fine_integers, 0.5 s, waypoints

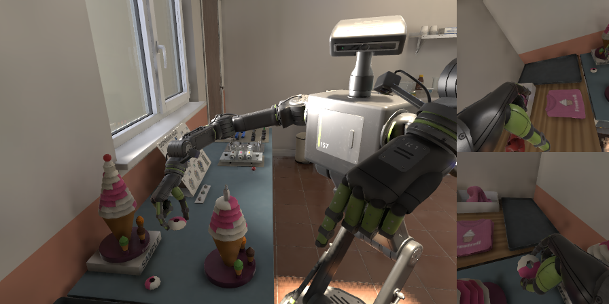R 601 -124 189, -11 42 -90, 96 27 1, 34, tips 16 11 124, 16 76 125, 6 45 63, -10 43 56, -22 42 50. L 472 352 417, -1 -18 -98, -100 8 0, 72, tips 15 12 123, 15 -106 124, 7 -43 74, -10 -40 66, -22 -40 59. Base. Camera 764 545 648, -43 -83 -35, -88 47 -4
60135,-12376,18924,-16615,-22034,-3899,3410,1560,1137,12429,1552,7617,12524,633,4476,6285,-1004,4297,5595,-2194,4178,5050,47223,35238,41671,20407,-22081,1858,7196,1477,1237,12289,1534,-10582,12362,664,-4336,7415,-1024,-3994,6621,-2173,-3954,5948,0,0,0

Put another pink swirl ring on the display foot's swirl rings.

48772,-9967,32840,-17261,-21522,-3976,1961,1614,2739,12243,1633,6161,12315,635,4482,6283,-1033,4232,5622,-2156,4181,5040,47227,35212,41677,20415,-22093,1845,7143,1466,1269,12282,1535,-10667,12351,666,-4336,7424,-1028,-3985,6619,-2152,-3956,5955,-11,-22,0
